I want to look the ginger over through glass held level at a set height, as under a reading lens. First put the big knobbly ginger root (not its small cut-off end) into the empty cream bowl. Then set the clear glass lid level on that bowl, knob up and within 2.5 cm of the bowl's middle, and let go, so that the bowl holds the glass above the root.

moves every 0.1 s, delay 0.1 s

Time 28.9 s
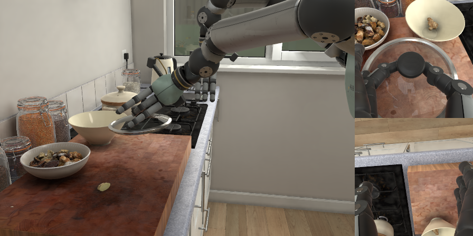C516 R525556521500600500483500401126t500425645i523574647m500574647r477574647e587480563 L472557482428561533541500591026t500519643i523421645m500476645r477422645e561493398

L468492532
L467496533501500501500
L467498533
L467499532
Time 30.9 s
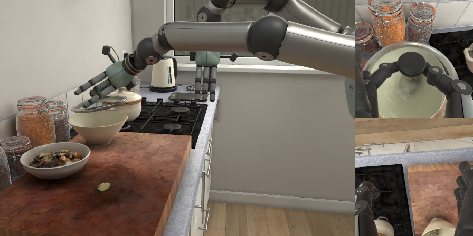C516 R525556522500600500483500401126t500425645i523574647m500574647r477574647e587480563 L438555514426559534540498591023t500518643i523421645m500477645r477422645e554508445

hold
hold
L502500499501501501500
L502503499501501503500
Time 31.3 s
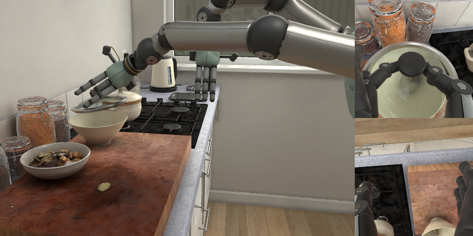C516 R525556522500600500483500401126t500425645i523574647m500574647r477574647e587480563 L438555514426558535541498591023t500518643i523421645m500477645r477422645e554508444

L502507498501500505500
L502509499502500507500
L502510499502500508500
L502509499502500508500
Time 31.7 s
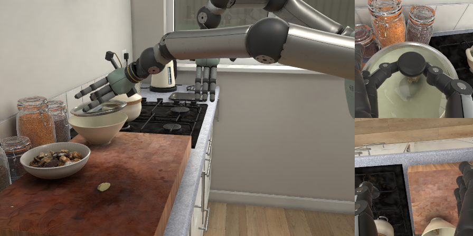C516 R525556522500600500483500401126t500425645i523574647m500574647r477574647e587480563 L438559514422552536541499591023t500518643i523421645m500477645r477422645e552509440

L502507499502500506500
L503504500502500504500
hold
L502499499
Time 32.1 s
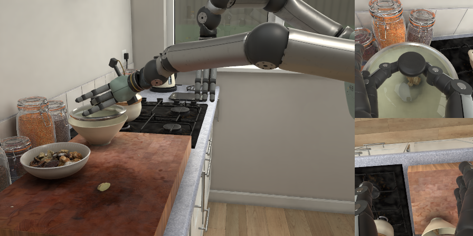C516 R525556522500600500483500401126t500425645i523574647m500574647r477574647e587480563 L438562514418544537541500591023t500518643i523421645m500477645r477421645e551512435

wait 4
L502498500
L502498501
hold
L502498500
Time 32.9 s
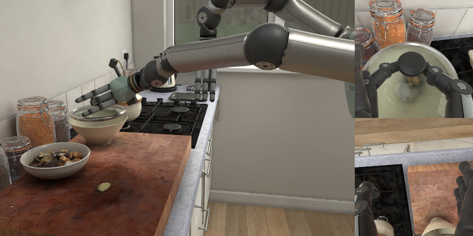C516 R525556522500600500483500401126t500425645i523574647m500574647r477574647e587480563 L438562514418544537541500591023t500518643i523421645m500477645r477421645e551512435

hold
hold
L502501500
L502504500t500475488
L502506500500500501500
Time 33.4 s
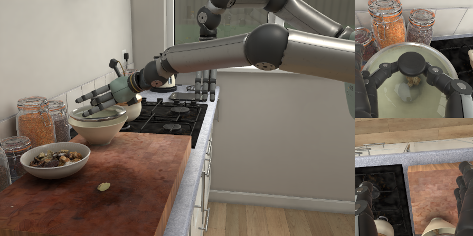C516 R525556522500600500483500401126t500425645i523574647m500574647r477574647e587480563 L438563514418544537541500591023t500518643i523421645m500477645r477421645e551512436

L502506499
L502507498
L502506499t500481491m500532485
L502503499t500493498m500512497
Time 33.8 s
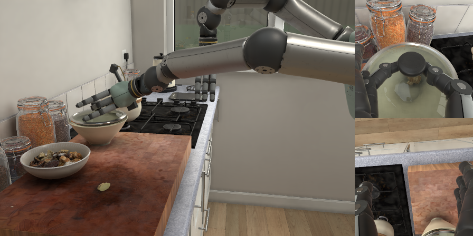C516 R525556522500600500483500401126t500425645i523574647m500574647r477574647e587480563 L438567514418544537541500591023t500518643i523421645m500477645r477421645e551515436

Lt500501500m500500501r500500501
Lm500500499r500499500
L502498500t500501500m500500499r500500499
Lt500501500m500500499r500499499
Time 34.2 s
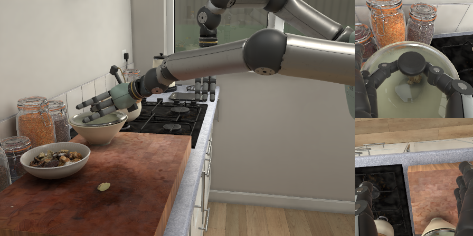C516 R525556522500600500483500401126t500425645i523574647m500574647r477574647e587480563 L438567514418544537541500591027t500519644i523421645m500475646r477421645e551515435

Lt500503500m500498500r500500499
Lt500511500i500492496m500493500r500495497
Lt500518501i500486492m500488501r500484491
Lt500523500i500483489m500484500r500483490
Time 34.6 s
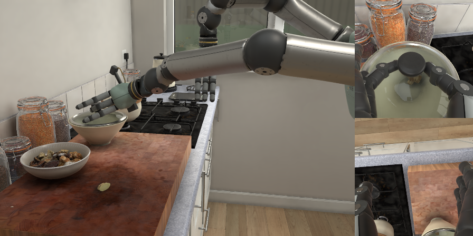C516 R525556522500600500483500401126t500425645i523574647m500574647r477574647e587480563 L438567514418544537541500591037t500525644i523417643m500471646r477418643e551515436

Lt500513501i500486490m500490501
Lt500505500i500490492m500497500r500491493
Li500494495m500502500r500493495
Lt500499500i500496497m500503500r500495496
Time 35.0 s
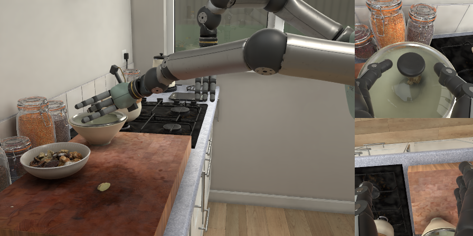C516 R525556522500600500483500401126t500425645i523574647m500574647r477574647e587480563 L438567514418544537541500591062t500540644i523400631m500460646r477400631e551515436

hold
Lr500499499
hold
L501498499i500499499
L502493500i500498498
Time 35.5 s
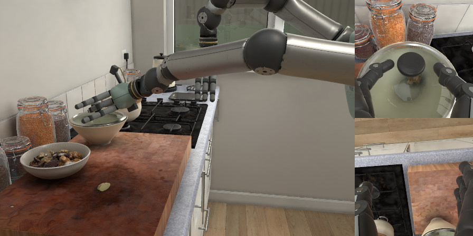C516 R525556522500600500483500401126t500425645i523574647m500574647r477574647e587480563 L438567514418544537541500591060t500539644i523399631m500462647r477398629e551515436

L503486500
L504474498
L507463496
L515457493
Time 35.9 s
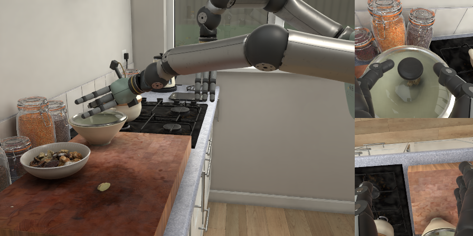C516 R525556522500600500483500401126t500425645i523574647m500574647r477574647e587480563 L438562514418544537541500591060t500539644i523399631m500462647r477398629e551512435

L523456490
L524461489
L522466490
L517478493
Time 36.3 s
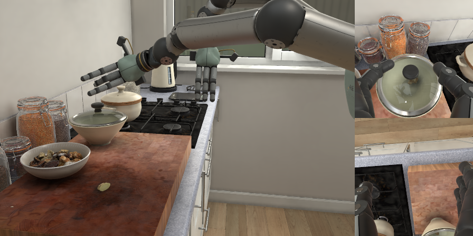C516 R525556522500600500483500401126t500425645i523574647m500574647r477574647e587480563 L446544510418543537541500591060t500539644i523399631m500462647r477398629e554499426

L512486495
L506494498500500500500
L503497499
hold
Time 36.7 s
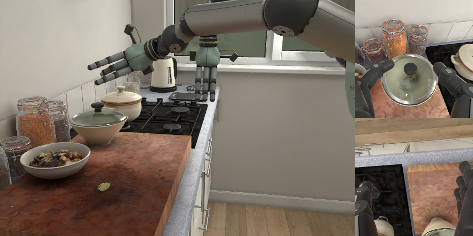C516 R525556522500600500483500401126t500425645i523574647m500574647r477574647e587481563 L451537508418544537541500591060t500539644i523399631m500462647r477398629e556494421

hold
hold
hold
L501499500
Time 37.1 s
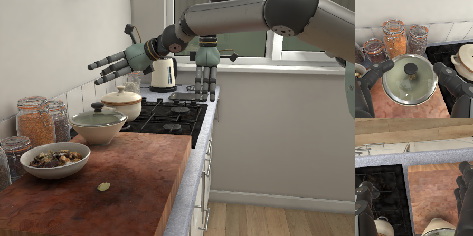C516 R525556522500600500483500401126t500425645i523574647m500574647r477574647e587480563 L451537508418544537541500591060t500539644i523399631m500462647r477398629e556494421

hold
hold
hold
hold
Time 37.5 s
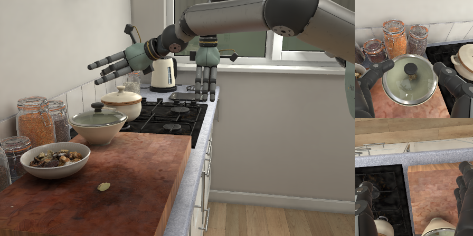C516 R525556522500600500483500401126t500425645i523574647m500574647r477574647e587480563 L451537508418544537541500591060t500539644i523399631m500462647r477398629e556494421

done
